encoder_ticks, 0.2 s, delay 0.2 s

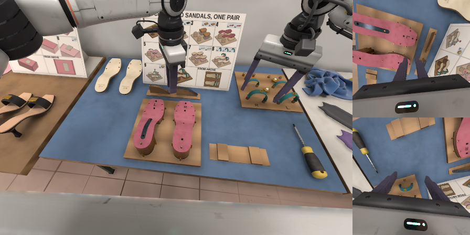R joints 89 48 -79 91 -90 101 -107, 501 -270 128, 0 0 -100, 50 87 0, 98. L joints 101 10 -100 69 103 -87 -13, 530 39 112, -1 1 -100, 94 34 -1, 26. Torso joints 356. Head 3 55. Camera 142 3 464, 57 3 -82, 5 -100 0
3065,2592,1149,3087,1021,3193,833,98,3196,2166,907,2831,3223,1058,1896,26,356,2079,2672

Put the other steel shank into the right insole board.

3065,2592,1149,3087,1021,3193,833,98,3161,2062,927,2611,3201,1038,1602,26,356,2079,2672
